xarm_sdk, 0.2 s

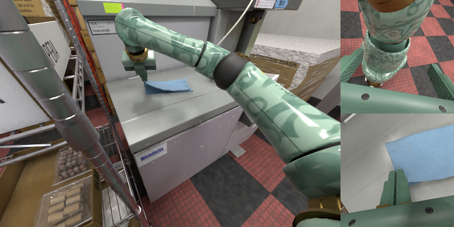R 748 -195 922, 45 -23 -86, -43 -90 1, 1. L 153 355 874, -38 -75 -53, -91 40 9, 110. Camera 271 -43 1123, 67 -39 -63, -51 -86 0
right.set_servo_cartesian([747.8, -194.9, 921.6, 179.1, -30.4, -24.8])
right.set_gripper_position(7)
left.set_servo_cartesian([152.6, 354.6, 874.3, 170.2, -57.2, -105.3])
left.set_gripper_position(850)

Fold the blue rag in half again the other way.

right.set_servo_cartesian([748.3, -189.0, 906.9, 179.1, -30.5, -24.8])
right.set_gripper_position(18)
left.set_servo_cartesian([152.6, 354.4, 874.4, 170.2, -57.2, -105.3])
